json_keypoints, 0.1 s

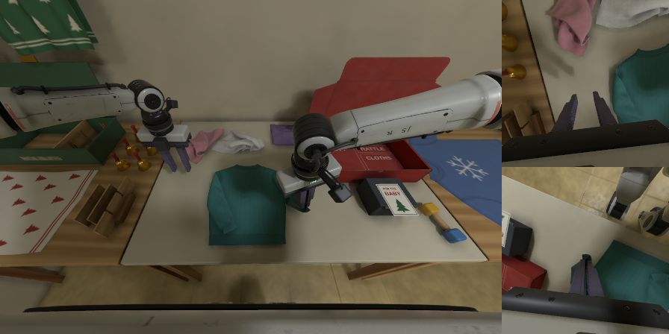R 380 -153 116, 5 -19 -98, -27 94 -20, 5. L 524 244 101, 0 0 -100, -1 -100 0, 39. Base. Head 0 50. Camera 147 0 552, 64 0 -77, 0 -100 0
{"right": {"points": [373.2, -130.1, 233.8, 383.0, -165.0, 118.7, 376.3, -141.2, 113.7]}, "left": {"points": [524.2, 244.0, 220.8, 524.0, 215.0, 100.8, 524.5, 273.7, 100.9]}, "base": [0.0, 0.0, 0.000], "head": [-0.001, 0.871]}

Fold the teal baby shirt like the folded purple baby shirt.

{"right": {"points": [366.2, -109.3, 230.1, 379.7, -142.5, 114.8, 369.2, -118.1, 109.7]}, "left": {"points": [524.1, 243.8, 220.8, 524.0, 214.9, 100.7, 524.6, 273.6, 100.9]}, "base": [0.0, 0.1, 0.000], "head": [-0.002, 0.870]}
